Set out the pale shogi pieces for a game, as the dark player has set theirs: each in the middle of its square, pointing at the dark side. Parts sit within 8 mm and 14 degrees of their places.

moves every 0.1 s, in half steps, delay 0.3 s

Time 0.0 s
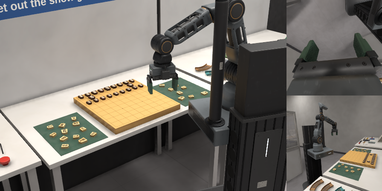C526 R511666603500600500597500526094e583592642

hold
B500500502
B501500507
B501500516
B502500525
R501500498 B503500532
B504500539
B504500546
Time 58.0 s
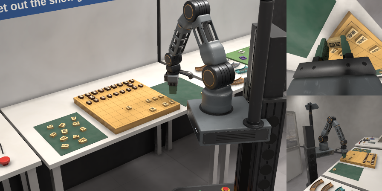C526 R526724716501600500497500400033e551601678

R449514439499440502500
R467516459499456502500
R483512479498474499500
hold
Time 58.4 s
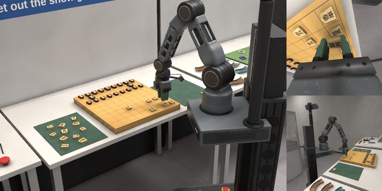C526 R514725701500600500541500409033e545601673

hold
hold
R500514500
R500528500500502500500
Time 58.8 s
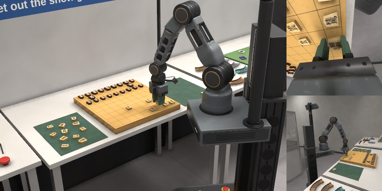C526 R509727695501600500559500420033e542602671

R499530502
R500524500
R500516500
R500512500500500500510
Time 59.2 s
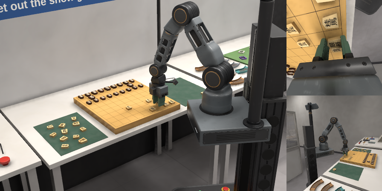C526 R509730695501600500559500419033e540604673

R500506500500500500509
R500502500
hold
hold
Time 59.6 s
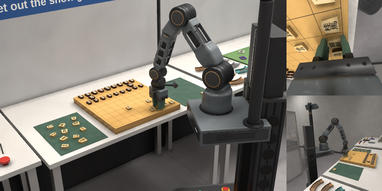C526 R509734696501600500559500419033e537606675

hold
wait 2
R500478500
R505456503502502501500
R526454519502514501500
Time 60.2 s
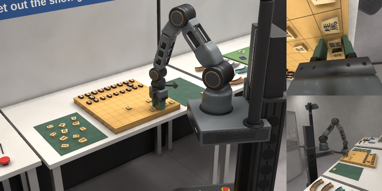C526 R509734696501600500559500419042e537607675

R549466539500528500505
R575482561498544499500
R594490575500556500500
R603498581500564500500
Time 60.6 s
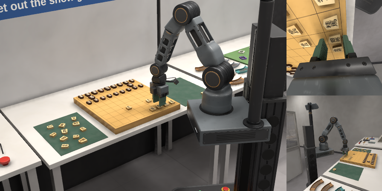C526 R511727697500600501556501417042e543602672

R602500582500564500500
R602502582501562498500
R604502582501562498500
R603500581501562498500
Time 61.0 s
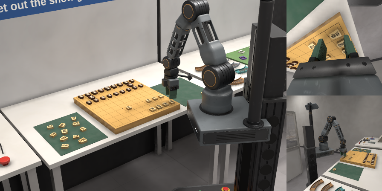C526 R529725711499600500521500402047e553600678

R605500585501564498500
R603502583501564498500
R603508583501564498500
R594522575501564498500
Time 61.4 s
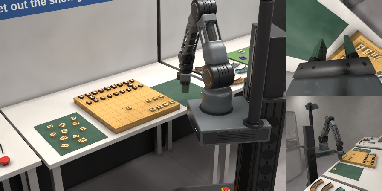C526 R550725728499600500477500403047e564602686

R580540564501562498500
R553548544501552498500
R527548525500538500500
R510532511500522500500
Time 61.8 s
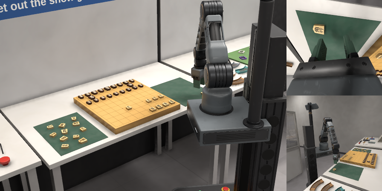C526 R573728746499600500432500427047e576610698

hold
hold
hold
R499514502
